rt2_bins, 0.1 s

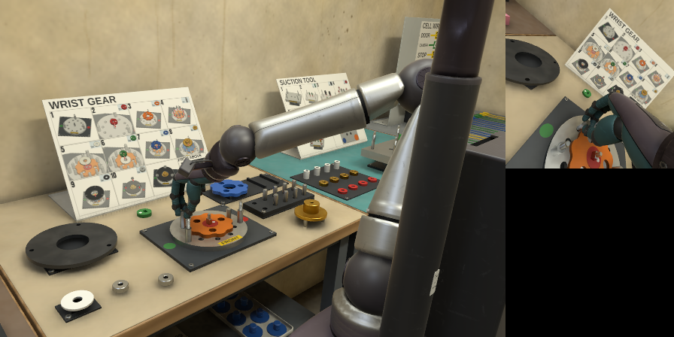R 488 103 910, 15 3 -99, 99 6 15, 1, tips 15 39 124, 24 58 125, 6 52 124, -10 43 56, -22 42 51. Base. Camera -242 604 1338, 68 -65 -34, -68 -73 5

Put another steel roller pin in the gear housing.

0 128 128 126 128 128 128 255 128 128 128 128 128 128 128 128 128 128 128 128 128 128 128 128 128 128
